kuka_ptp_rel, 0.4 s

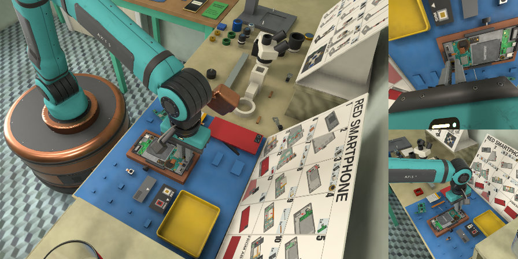R joints 9 17 90 0 73 -103, 807 -121 50, 0 0 -100, -100 -6 0, 9. Camera 1005 -427 639, -30 53 -80, 86 52 2

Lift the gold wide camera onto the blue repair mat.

PTP_REL {A1 -1.40, A2 2.20, A3 -3.57, A4 0.00, A5 1.39, A6 1.39}
GRIP(6.5)
